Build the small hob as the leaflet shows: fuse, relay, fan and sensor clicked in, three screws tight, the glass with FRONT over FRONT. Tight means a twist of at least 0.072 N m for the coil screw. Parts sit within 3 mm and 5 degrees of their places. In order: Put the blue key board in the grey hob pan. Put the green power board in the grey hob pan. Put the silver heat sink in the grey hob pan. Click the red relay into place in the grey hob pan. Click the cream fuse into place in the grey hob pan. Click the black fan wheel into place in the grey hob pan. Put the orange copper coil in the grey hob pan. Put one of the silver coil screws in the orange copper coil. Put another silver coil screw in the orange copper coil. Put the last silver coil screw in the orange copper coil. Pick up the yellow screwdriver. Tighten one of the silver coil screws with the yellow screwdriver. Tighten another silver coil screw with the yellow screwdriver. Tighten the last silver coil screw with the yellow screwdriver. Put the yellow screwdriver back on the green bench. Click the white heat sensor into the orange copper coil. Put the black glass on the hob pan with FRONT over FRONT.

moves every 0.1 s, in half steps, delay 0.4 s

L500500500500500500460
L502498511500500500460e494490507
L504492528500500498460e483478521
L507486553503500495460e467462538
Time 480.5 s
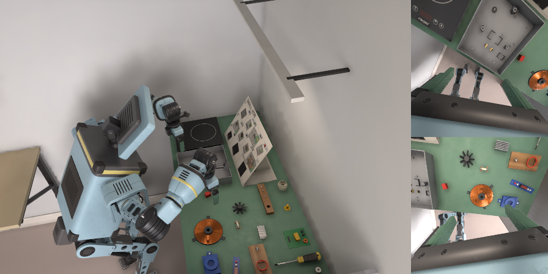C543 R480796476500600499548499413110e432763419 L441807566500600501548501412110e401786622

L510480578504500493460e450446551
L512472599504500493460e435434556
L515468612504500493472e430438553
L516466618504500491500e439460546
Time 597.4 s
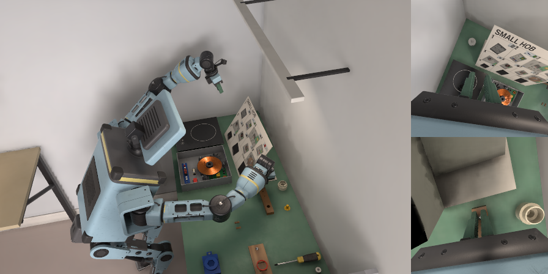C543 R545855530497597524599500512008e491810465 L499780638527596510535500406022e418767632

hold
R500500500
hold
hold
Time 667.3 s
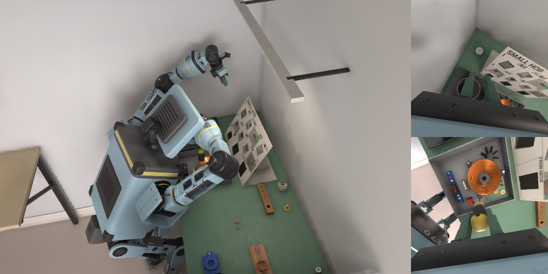C543 R471813549500600503599501485031e496751476 L506780653526596512544500410022e426767640

R501520492496600500500e499502506
R501518494495600502500e502504505
R501518494495602502500e504504506
R499518493497602503500e504504506
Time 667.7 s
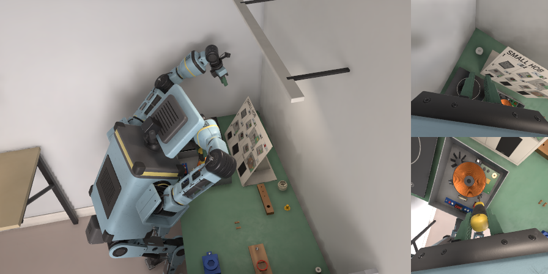C543 R472813549500600503561502421031e495751475 L506780653526596512544500410022e426767640

R499518493497602503500e507508505
R498518495497602503500e504506506
R498518495497578503500e508510506
R500518496497538501500e510512507
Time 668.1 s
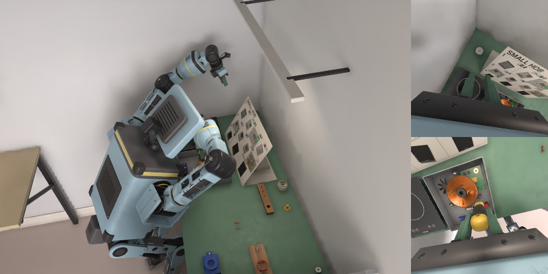C543 R472813548501600502490502400031e495750475 L506780653526596512544500410022e426767640

R499518497
hold
hold
hold
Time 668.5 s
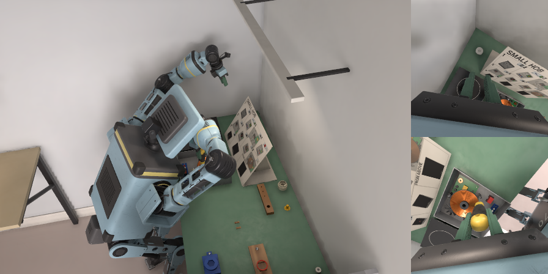C543 R471813548501600502434502425031e496751475 L506780653527596512544500410022e426767640

Re518524508
Re528536512
R501518498497498503500e528538512
R501510498497494503500e522532509
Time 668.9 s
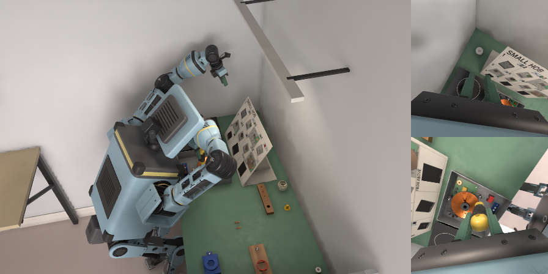C543 R471813548501600502433502426031e496751475 L506780653526596512544500410022e426767640

R499502497497488503500e516526509
R499488497e512518507
R500474500497494501500e505506504
R500476500500484500500
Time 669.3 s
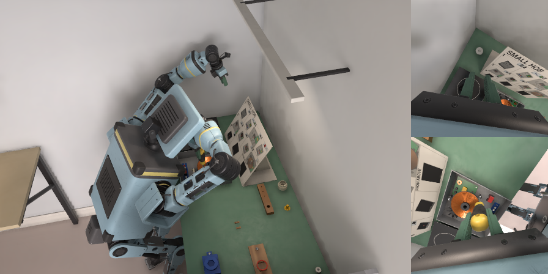C543 R472813548501600501434502425031e500757476 L506780653526596512544500410022e426767640

R500490500500468500500
R502498501500450500500
R501498503500434500500e509514504
R501498503500416500500
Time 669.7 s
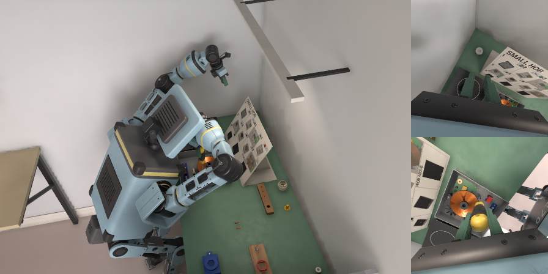C543 R471809547500600500441500419031e502759477 L506780653526596512544500410022e426767640

R499498502500402500500e512524512
R499500502497396501500
R501498503498394499500
R500498504500392500500
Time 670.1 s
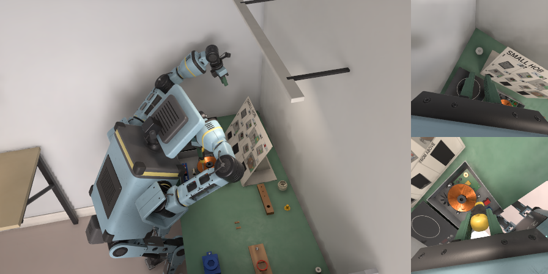C543 R472809547500600500486500401031e504763479 L506780653526596512544500410022e426767640

R498498504499392502500e512532518
R497498503500392500500
R497498503500392500500
R497500501498392499500
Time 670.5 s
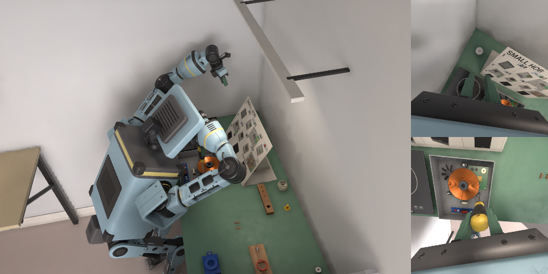C543 R472808548500600500561500421031e507771483 L506780653526596512544500410022e426767640

R497500501498394499500e504520515
R497498501500394500500e500504504
R496498500500396500500e500504504
R496498500500398500500e497494501
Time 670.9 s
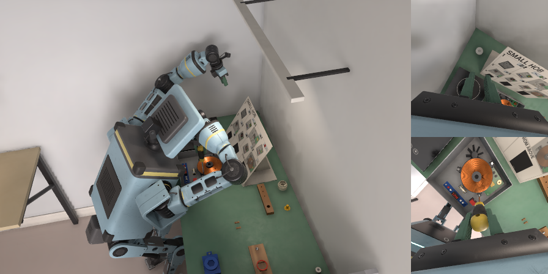C543 R471808548500600500600500490031e509778487 L506780653526596512544500410022e426767640

R498498499498398499500
R498498499498398499500e500498500
R496500498500396500500e499496497
R497498497500396500500e496478485
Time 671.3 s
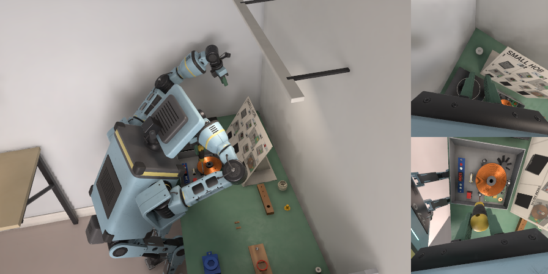C543 R471808549500600500577500564031e509779488 L506780653526596512544500410022e426767640

R499500497500398500500e491462476
R499498497500406500500e492470483
R499498497500416500500e496484489
R501498498500426500500e499498497
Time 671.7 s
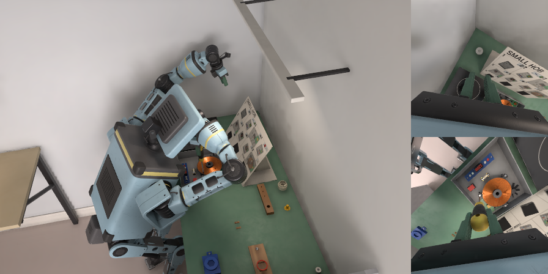C543 R470808548500600500510500599031e509777487 L506780653526596512544500410022e426767640

R501498498500436500500e500502500
R499500497500448500500e497494497
R499498497500460500500e497492497
R500498500500472500500
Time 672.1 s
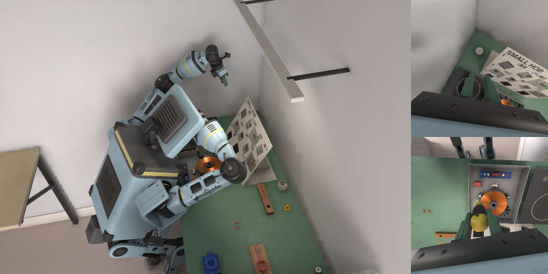C543 R470807548500600500449500586031e508773485 L506780653526596512544500410022e426767640

R500500500500482500500
hold
R500500500500496500500
hold
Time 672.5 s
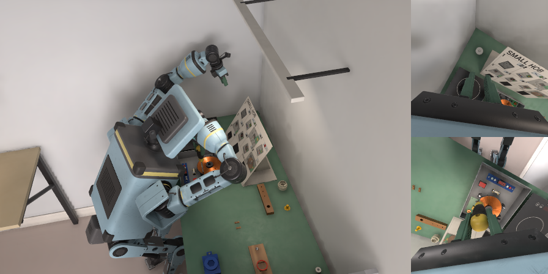C543 R470807547500600501424500565031e508773484 L506780653526596512544500410022e426767640

hold
hold
R501512503
R502524505
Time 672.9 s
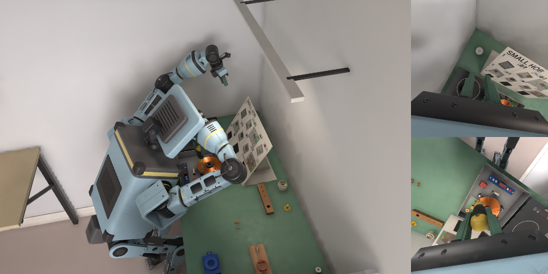C543 R470807547500600500421500562031e508773485 L506780653526596512544500410022e426767640

R502526505e502506501
R501520503
R500514500
R500512500500508500500
R502508501500544500500
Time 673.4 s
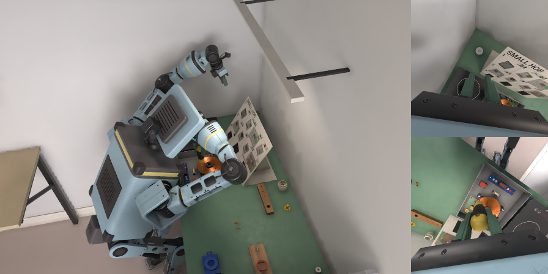C543 R470811548500600500421500562031e509775485 L506780653526596512544500410022e426767640

R499504502500584500500e493478491
R501502503500604500500
R502502501500608500500e487464486
R503502499500606500500
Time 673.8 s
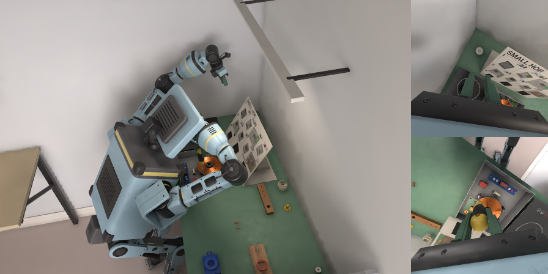C543 R470814548500600500426500567031e509775485 L506780653526596512544500410022e426767640

R503502499500606500500e484464487
R503502499500606500500
R503502499498606499500e481464490
R503502499498604499500
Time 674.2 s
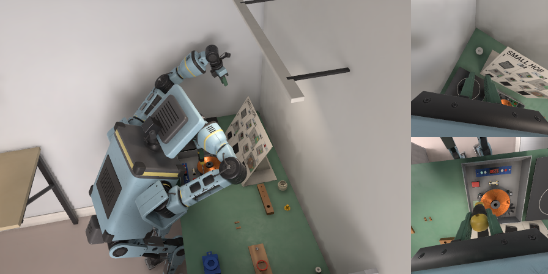C543 R471814549500600500493500600031e506768482 L506780653526596512544500410022e426767640

R503502497498602499500
R503502497498602499500e492486499
R502502496498602499500e500500504
R502502496498602499500
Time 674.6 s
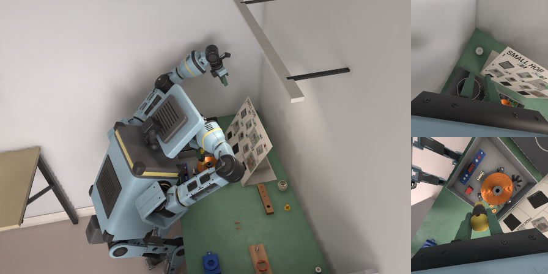C543 R471814549500600501566499575031e502761479 L506780653526596512544500410022e426767640

R502502496497602501500e496496500
R502502496497600501500e497498503
R500502496497600501500e500502504
R500502496497576501500
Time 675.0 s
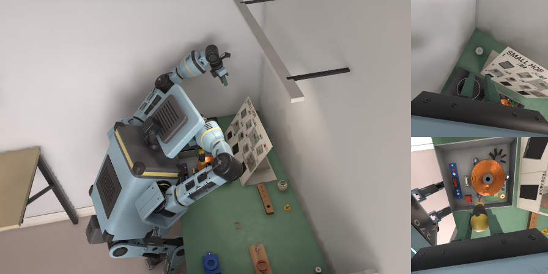C543 R471814549500600502600500508031e501759478 L506780653526596512544500410022e426767640

R499502497496534500500
R499502497496508500500
hold
hold
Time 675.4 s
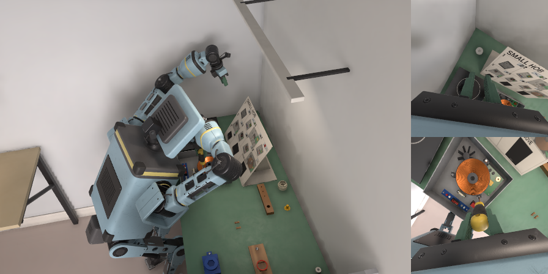C543 R471814549500600502579501439031e501758477 L506780653526596512544500410022e426767640

R500502496497522501500e512518507
R500502496497558501500e522538514
R499502497497582501500e522538516
R499502497497590503500e516532513
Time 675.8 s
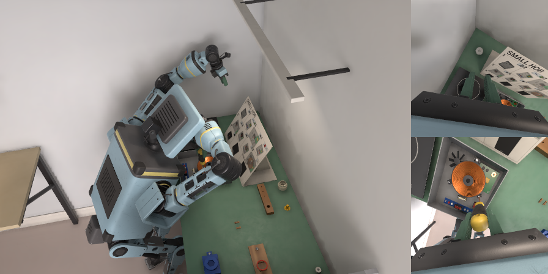C543 R471814549500600502574501433031e501758477 L506780653526596512544500410022e426767640

R497502497497592501500
R497504497499592502500e503506503
R497504497499568502500
R499504497498534504500e505510504
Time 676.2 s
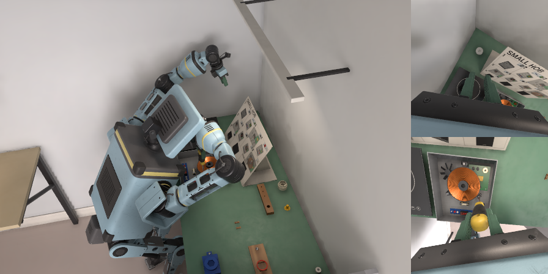C543 R471814548501600501530501405031e505765479 L506780653526596512544500410022e426767640

hold
hold
R500504500497508501500
R498504499497534501500
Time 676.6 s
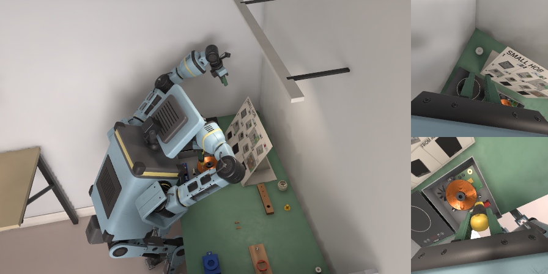C543 R471814548501600501484502401031e505765479 L506780653526596512544500410022e426767640

R499504497497556501500
R499504497499544502500
hold
R501504498497508503500
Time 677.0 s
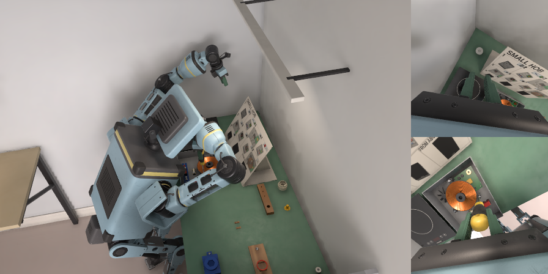C543 R471814548501600501474501403031e505765479 L506780653526596512544500410022e426767640

hold
hold
R499496497497498501500
R499488497497492501500
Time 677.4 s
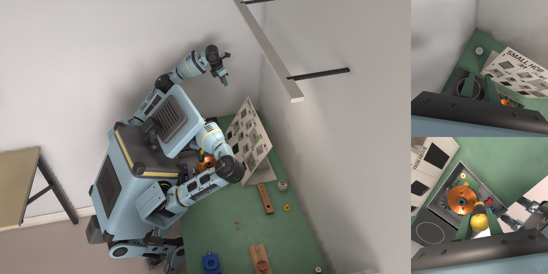C543 R471814548501600501457502410031e504763479 L506780653526596512544500410022e426767640

R500476500497490501500
R501470503497490501500
R503480503500478500500
R508492508500462500500
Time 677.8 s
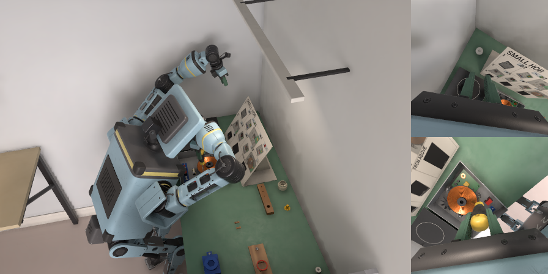C543 R471813547500600501459501409031e504763479 L506780653526596512544500410022e426767640

R513500510500444500500e509518508
R514500513500428500500e510520513
R517498516500412500500e512528518
R518498519500402500500e513534521
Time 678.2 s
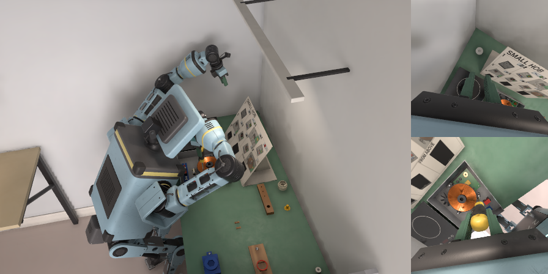C543 R472809548500600500476500403031e504764480 L506780653526596512544500410022e426767640

R521498518500396500500e512536523
R521498518498392499500e511536524
R520498519498392499500e508532527
R520498519500392500500e508532523
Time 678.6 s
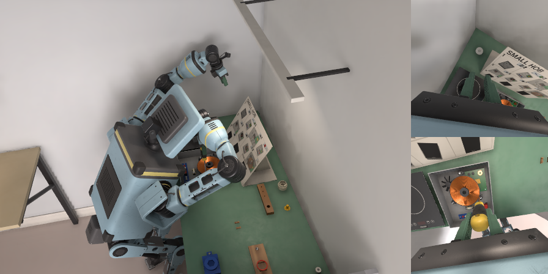C543 R476809551500600500538500407031e507770484 L506780653526596512544500410022e426767640

R520498519500392500500e506530522
R521500518498392499500e504528521
R518498519498392499500e501524522
R518498519500392500500e500520520
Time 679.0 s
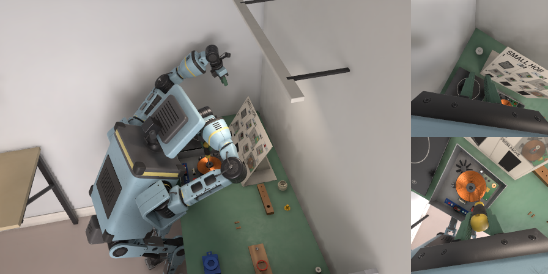C543 R480808555500600500593500464031e509777489 L506780653526596512544500410022e426767640

R519498517500392500500
R519498517500392500500
R521498518500392500500
R518498519500392500500e497512516
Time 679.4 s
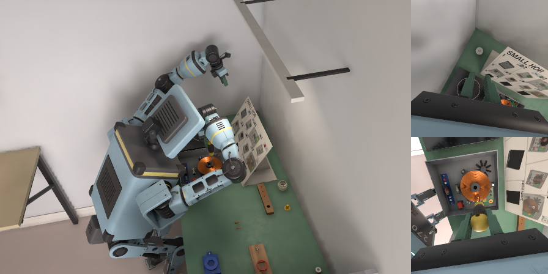C543 R485808559500600500590500543031e509783494 L506780653526596512544500410022e426767640

R519498517498392499500e496504514
R520498515499392497500e496490505
R517500516500396500500e494470493
R518500514500402500500e490446483
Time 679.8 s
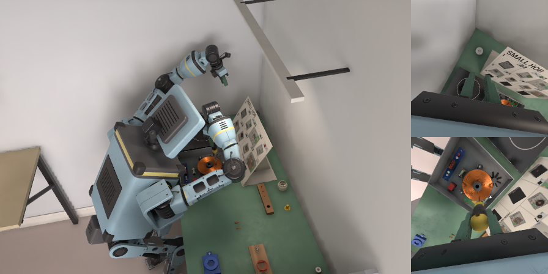C543 R489808563499600500531500595031e509787498 L506780653526596512544500410022e426767640

R517496512500410500500e486438481
R516498509500420500500e486450487
R516500509500430500500e490470493
R514498508500440500500e492480499
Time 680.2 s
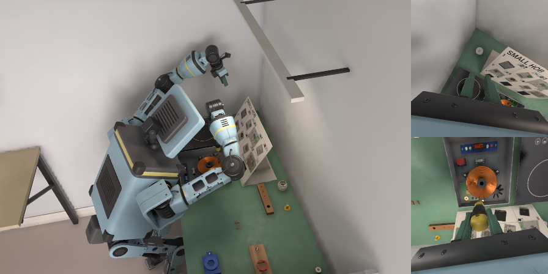C543 R493808567500600499455500590031e507781497 L506780653526596512544500410022e426767640

R509498508500452500500e495490502
R507498505500462500500
R505500504500474500500
R503500503500484500500
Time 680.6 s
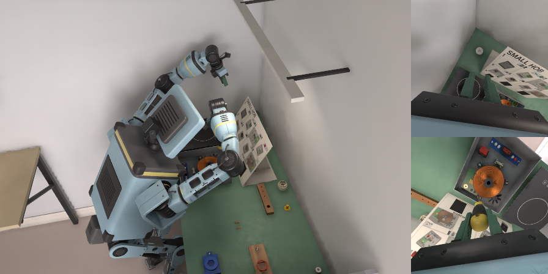C543 R496807569500600500416500554031e505773496 L506780653526596512544500410022e426767640

hold
R498498499500498500500
hold
R500500500
